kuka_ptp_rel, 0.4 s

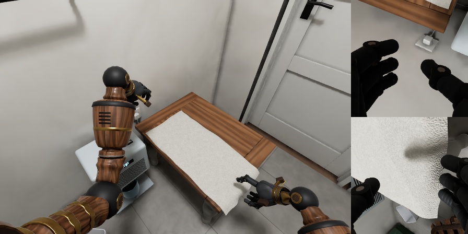R joints -16 29 104 56 -57 132, 452 -279 509, 44 45 -78, -55 -55 -63, 71, tips 0 -45 145, 23 44 147, 0 43 147, -23 43 147. L joints 33 -5 96 -1 -95 -39, 708 189 772, 57 -7 -82, -62 62 -48, 26, tips 0 23 145, 23 -21 146, 0 -21 146, -23 -21 146. Torso joints 539. Head 3 46. Camera 131 4 1264, 70 3 -72, 5 -100 0

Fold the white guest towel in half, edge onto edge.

R: PTP_REL {A1 3.19, A2 -3.05, A3 -14.14, A4 10.49, A5 6.66, A6 -16.64}
R: GRIP(71.6)
L: PTP_REL {A1 -0.05, A2 0.03, A3 0.00, A4 0.04, A5 0.05, A6 0.00}
L: GRIP(26.5)
